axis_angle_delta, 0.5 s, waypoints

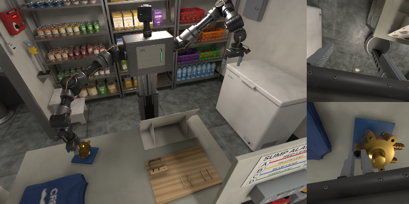R 504 -619 121, 0 0 -100, -100 2 0, 16. L 372 518 482, 0 0 -100, 0 -100 0, 110. Base. Camera 1243 -274 1023, -75 19 -63, 27 96 -4

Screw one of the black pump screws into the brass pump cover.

right position: 0.0 -0.1 0.0; rotation: 0.00 0.00 1.00 65.3
left position: 0.1 -0.1 0.0
base: 0.0 0.0 -0.1
